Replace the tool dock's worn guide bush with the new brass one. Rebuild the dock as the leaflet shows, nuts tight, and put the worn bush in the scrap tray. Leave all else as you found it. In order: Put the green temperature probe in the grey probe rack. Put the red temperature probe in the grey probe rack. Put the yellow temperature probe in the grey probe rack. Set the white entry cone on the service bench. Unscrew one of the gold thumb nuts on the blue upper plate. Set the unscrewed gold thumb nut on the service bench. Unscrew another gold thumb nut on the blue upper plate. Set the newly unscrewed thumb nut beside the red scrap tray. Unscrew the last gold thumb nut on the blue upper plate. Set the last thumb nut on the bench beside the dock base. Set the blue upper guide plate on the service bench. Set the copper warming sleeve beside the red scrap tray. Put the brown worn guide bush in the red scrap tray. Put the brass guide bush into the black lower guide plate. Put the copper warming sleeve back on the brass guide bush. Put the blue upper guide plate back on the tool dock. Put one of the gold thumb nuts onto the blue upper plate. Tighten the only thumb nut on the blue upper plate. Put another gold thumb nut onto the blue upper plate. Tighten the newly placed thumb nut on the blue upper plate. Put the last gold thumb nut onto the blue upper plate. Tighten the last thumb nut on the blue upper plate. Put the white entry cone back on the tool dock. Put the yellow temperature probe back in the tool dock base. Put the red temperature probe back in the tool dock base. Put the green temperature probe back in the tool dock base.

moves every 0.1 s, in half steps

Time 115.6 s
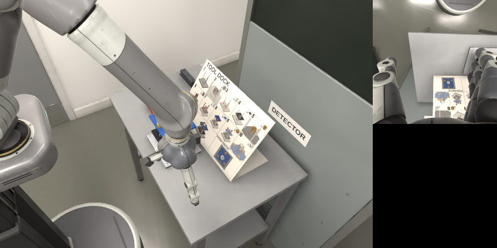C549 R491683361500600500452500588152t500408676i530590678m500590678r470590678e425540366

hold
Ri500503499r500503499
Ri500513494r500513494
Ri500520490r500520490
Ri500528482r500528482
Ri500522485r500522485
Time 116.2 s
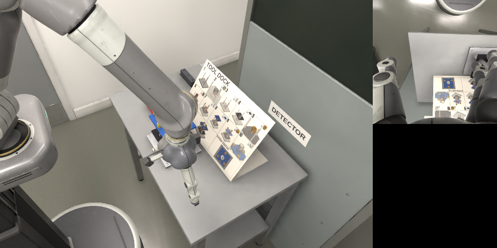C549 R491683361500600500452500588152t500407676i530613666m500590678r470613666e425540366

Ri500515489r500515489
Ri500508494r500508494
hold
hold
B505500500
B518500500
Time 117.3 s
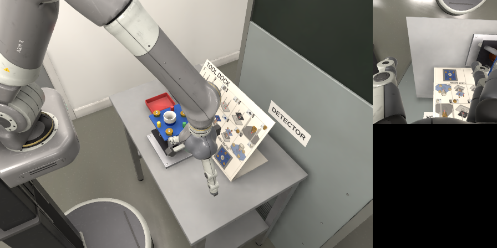C549 R506683369500600500452500588152t500407676i530623658m500590678r470623658e439541374

hold
hold
hold
hold
hold
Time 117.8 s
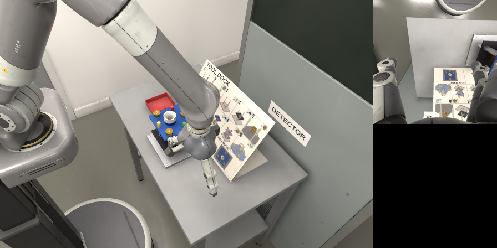C549 R505683368500600500452500588152t500407676i530623658m500590678r470623658e438541373

hold
hold
Rt500504500m500499499
Rt500498498m500494501
Rt500517506m500478507
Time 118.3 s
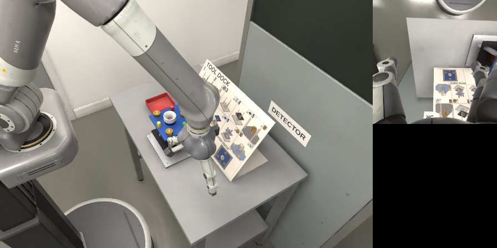C549 R505683368500600500452500588152t500410676i530623658m500588678r470623658e438540373

Rt500529509m500478506
Rt500530509m500477505
Rm500477503
Rt500513502m500477502
Rt500509500m500480500
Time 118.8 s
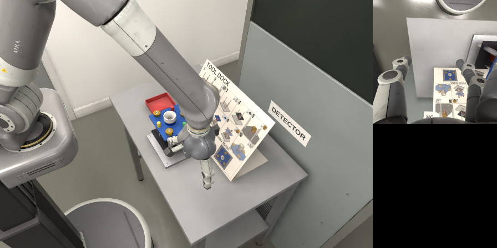C549 R505683368500600500452500588093t500438685i530623658m500554686r470623658e438540373

Rt500507499m500486499
Rt500509498m500491498
Rt500511498m500492498
Rt500514497m500493497
R499500501t500496495i500501499m500479493r500501499
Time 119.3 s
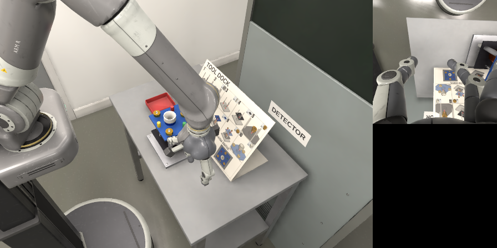C549 R505683368500600500452500588061t500452683i530623658m500536683r470623658e438540373

R498498510501506499500t500523493i500502498m500487495r500502498
R496494523502514496500t500520494
R492490544502528493500
R487488562503540492500
R483486579503550489500
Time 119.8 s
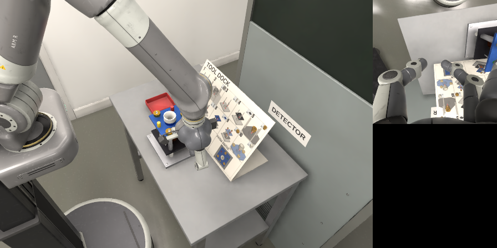C549 R503681377505600501471500596027t500473676i530623659m500523678r470623659e434538378

R483486587502556487500
R483488584502552487500
R485492575500546489500
R485494566499542490500
R487494565499540490500
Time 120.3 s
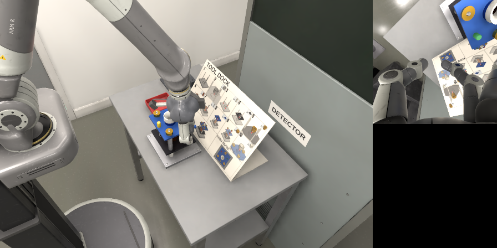C549 R499678399516599497518500598026t500474676i530623659m500523678r470623659e425535391

R487498565496540490500
R488502563496540490500
R491504563496540490500
R490510565495540491500
R486522573495544491500
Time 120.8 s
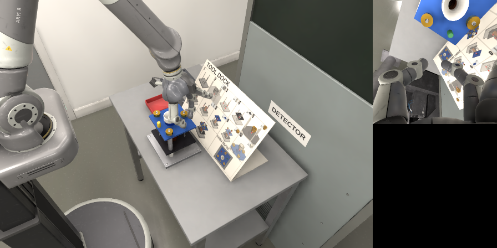C549 R496679415522597487551500586026t500474676i530623659m500523678r470623659e419537409

R489534568495542491500e487540597
R492540544495526494500e496538575
R495536518497512497500e506528541
R499524501e509516519
R501516499e508508509
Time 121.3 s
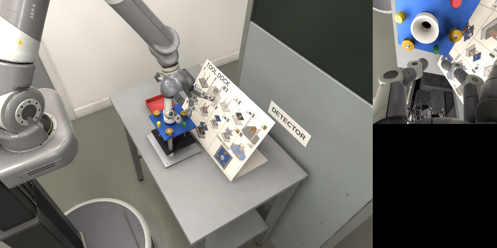C549 R494688426522595477572500570026t500474676i530623659m500523678r470623659e419546425

R500510500e506504503
Re501502501
R499502499
hold
hold
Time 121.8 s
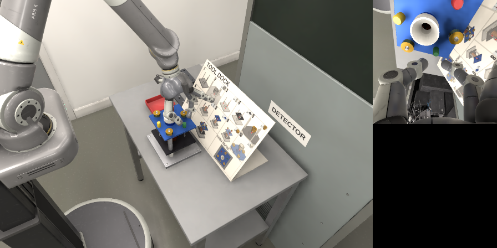C549 R494689426522595478571500570026t500474676i530623659m500523678r470623659e419546426

hold
R501514504
R501530507
R501536504
R501532501
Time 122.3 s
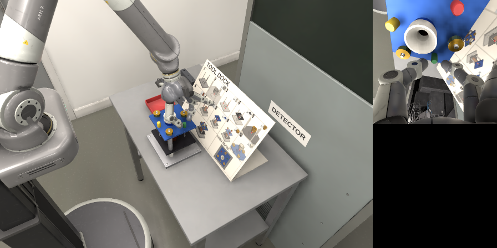C549 R494696427522595478571500570026t500474676i530623659m500523678r470623659e422550429

R500522500
R500512500
R500506500
hold
hold
Rt500504500i500502498m500496500r500502498
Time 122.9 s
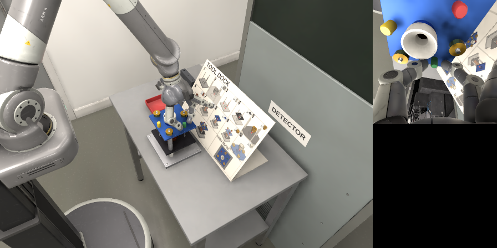C549 R494698427522595478571500570026t500474676i530623659m500523678r470623659e424552431

Rt500505500m500495500
Rm500495500
Rt500505500m500495500
Rt500505500m500495500
Rt500505500m500495500
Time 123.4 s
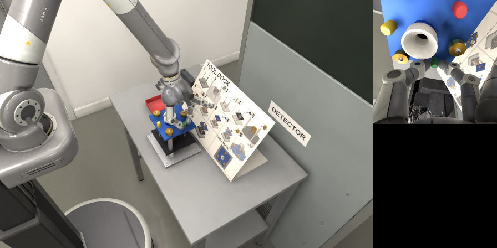C549 R494698427522595478571500570013t500480676i530622659m500516678r470622659e423552431

Rt500505500m500495500
Rt500503499i500502498m500494498r500502498
Rt500509496i500499501m500485493r500499501
Rt500515493i500495504m500476488r500495504
R500500500t500517492i500492506m500475487r500492506
R500492500t500515494i500491507m500478490r500491507
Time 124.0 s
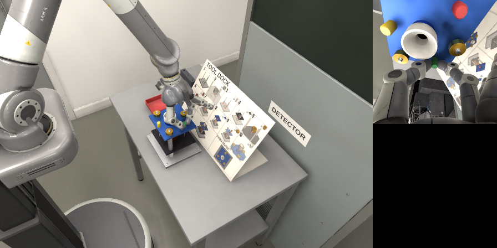C549 R494698427522595478571500570008t500482675i530617663m500514678r470617663e423552431

R500482500t500509497i500492506m500485494r500492506
R500464500t500507498i500492505m500488496r500492505
R500450500i500493504r500493504
R499438499i500495503m500488495r500495503
R499434501t500509497i500493504m500485494r500493504
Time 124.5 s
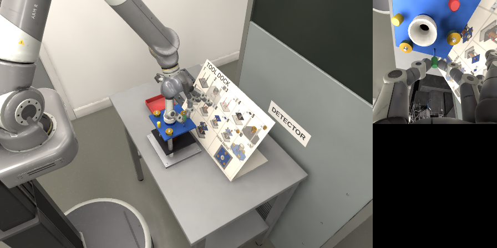C549 R494687427522595478571499570009t500482676i530606671m500515678r470606671e418545425

R499434517499492501500t500511495i500493504m500483492r500493504
R500438538499484501500t500513495i500495503m500480491r500495503
R501452574500470500500t500514494i500497502m500478490r500497502
R498470603500458500500t500516493i500498501m500475488r500498501
R496488619500452500500i500499500m500474487r500499500
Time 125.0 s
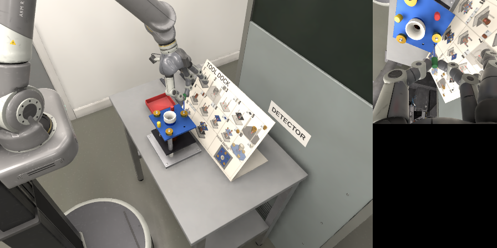C549 R494673443526595484554499584008t500482675i530599675m500514678r470599675e412540420

R496500622500452500500
R499508622500450500500i500499500r500499500
R498514620501450499500i500497501r500498501
R498520620501450499500
R498524620503450500500i500497501r500497501
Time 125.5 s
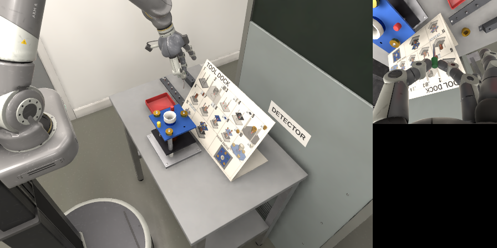C549 R493675477531595497510501600008t500483675i530596676m500514678r470597676e415546428

R499528619503450500500
R501532617503450500500
R501534617503450500500
R499536616503452500500e534556539
R499540616503452500500
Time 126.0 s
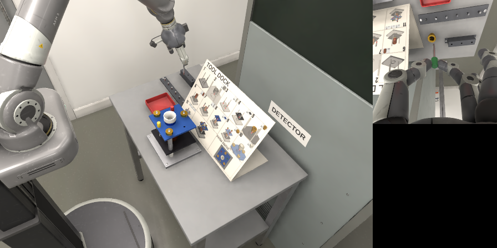C549 R493684510528595511463500593008t500483675i530594676m500514678r470595676e425560439

R499544616503452500500
R502548613504454499500
R502552608504454499500
R501556603503456500500
R501560592503462500500
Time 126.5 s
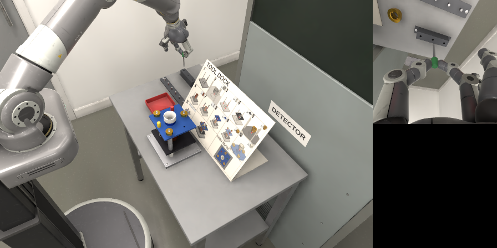C549 R492697541520595522427500569008t500483675i530594676m500514678r470595676e436584450

R502558564503474500500
R502550534503484500500
R501536513
R503524503
R501514501t500514495m500478490r500499500
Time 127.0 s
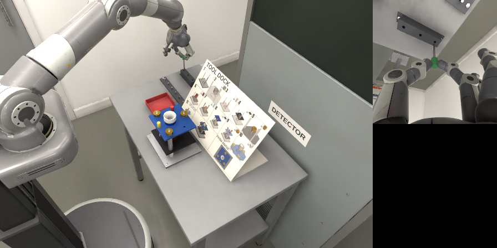C549 R492709550517595525418499558008t500483675i530594676m500514678r470595676e440600454

R500508500503500500500t500509497i500499501m500485494
Rt500507498m500488495
Ri500499500
R500500500
Ri500501499
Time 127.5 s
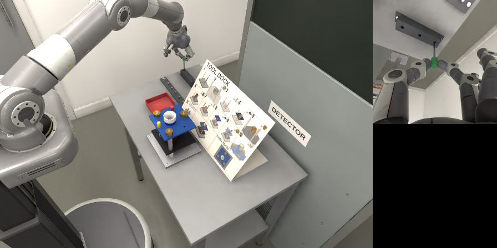C549 R493710551517595526418499558009t500482676i530593677m500514678r470594676e440601454

hold
R500502497501500501500
R500504497501498504500
R500504497
hold
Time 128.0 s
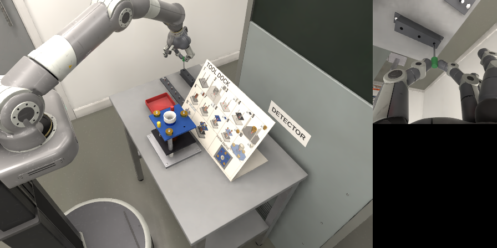C549 R493711550515595527418497557009t500482676i530594676m500514678r470594676e441601453

hold
hold
R501500499501500499500
hold
R499502499
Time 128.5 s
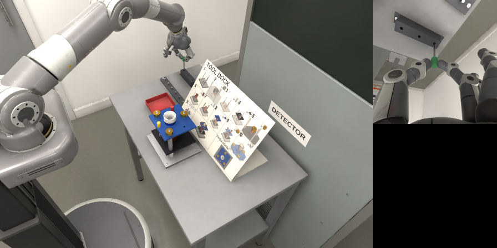C549 R493711550515595527418497557009t500482676i530594676m500514678r470594676e441601453

R499504499
R500506500
R500506500
R500506500
R500504500
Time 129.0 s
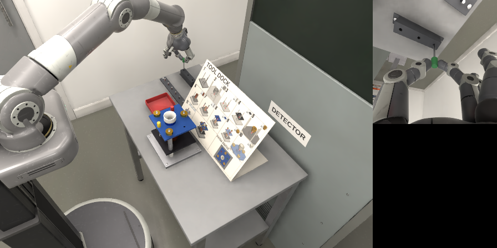C549 R492713550515595527418497557009t500482676i530594676m500514678r470594676e441602453

R500502500
hold
hold
R500510500
R500520500
R500530500
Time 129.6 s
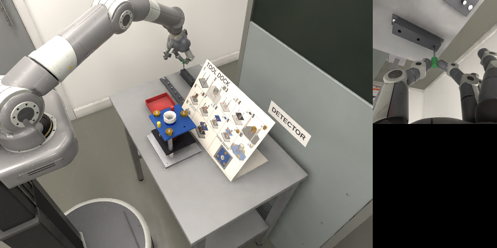C549 R492715550515595527418497557009t500482676i530594676m500514678r470594676e441604454

R501530499
R500526497
R500514500
R500506500
hold
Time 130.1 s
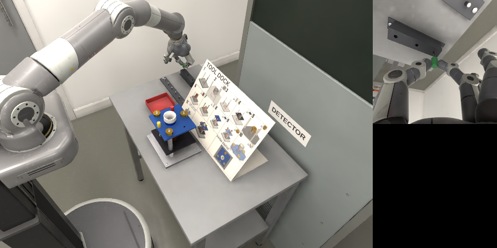C549 R492721550515595527418497557009t500482676i530594676m500514678r470594676e442608455

hold
hold
Rt500506498m500491497
Rt500502499m500497499
R500498500t500499500m500501500
R500496500t500498500m500502500
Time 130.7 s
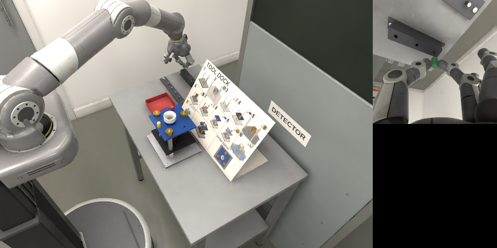C549 R493721550515595527418497557011t500481676i530594676m500516679r470594676e442608455

R500492500t500496500m500503500
R499488499t500495500m500504500
R499478499t500493500i500514493m500507500r500514493
R499468496500502500500t500496500i500517491r500520489
R495456486500508500500i500521488
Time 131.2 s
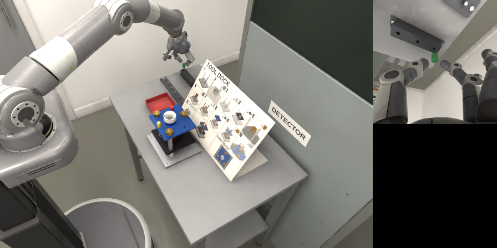C549 R492716550516595527418497558024t500475676i530604671m500522679r470604671e441603454

R490452469500518500500i500518488r500518488
R478446444500532500500i500513490r500513490
R470446418499544499500i500508493r500510492
R468450404497554500500
R468456399497560500500
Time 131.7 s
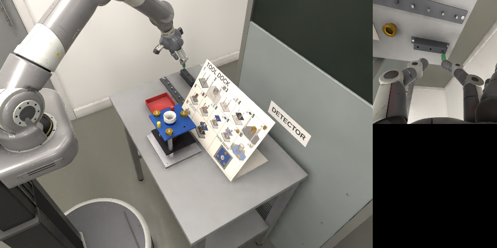C549 R486702533524595521442497581026t500474676i530623658m500524679r470623658e430577450

R471462396497562500500
R472464394496564501500
R476466393496566501500
R481470392496568501500e432460492
R483474392496570501500
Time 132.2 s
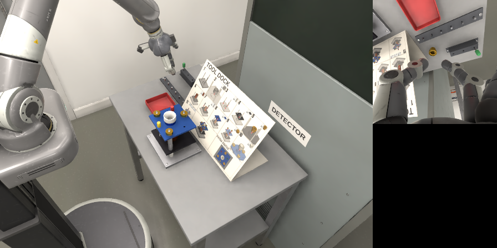C549 R480692503531595503500496600026t500474676i530624657m500524679r470624657e411559445

R488474394496572501500
R495476389496576501500
R499480388496578501500
R505486388494580503500
R512490390494582503500
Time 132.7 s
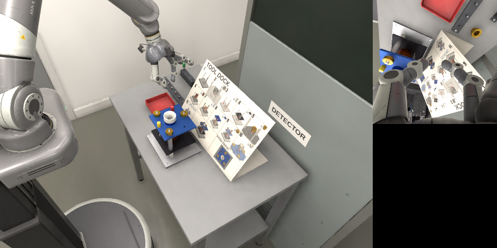C549 R478686472524595481566498575026t500474676i530624657m500524679r470624657e404553441

R517500396497580503500
R521510406499572501500
R518526431497554503500
R513538458497534503500
R506544480497514500500
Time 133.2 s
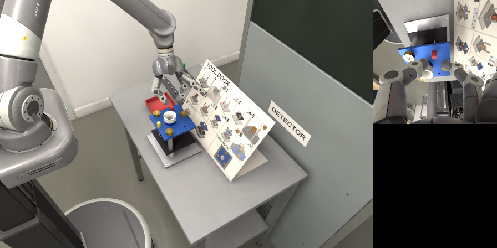C549 R482691450508595470596500526026t500474676i530624657m500524679r470624657e411557443

R500542494
R499532499500500500500
R500520500
R503508500
hold
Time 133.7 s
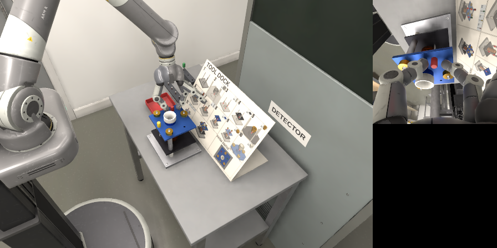C549 R482698449507595470597501525026t500474676i530624657m500524678r470624657e413561446

hold
R500502500t500505500m500494500
hold
Rt500505500m500494500
R500504500t500505500m500494500
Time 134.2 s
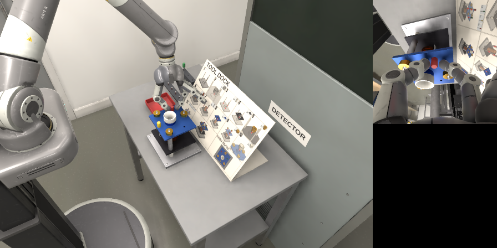C549 R482698449507595470597501525017t500478676i530624657m500518679r470624657e413561446

Rt500505500m500494500
Rt500505500m500494500
Rt500506500m500498500
Rt500506498i500498502m500490496r500499501
Rt500512495i500493506m500480491r500494505
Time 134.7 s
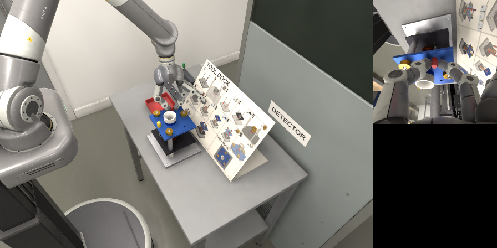C549 R482698449507595470597501525010t500481676i530623658m500515679r470624658e413561446

R503504500t500517492m500472486r500493506
R503496500i500492506r500492506
R501484499t500517493i500492506r500492506
R499464499t500514494i500492506m500476488r500492506
R500448500t500509497i500492505m500483493r500492505
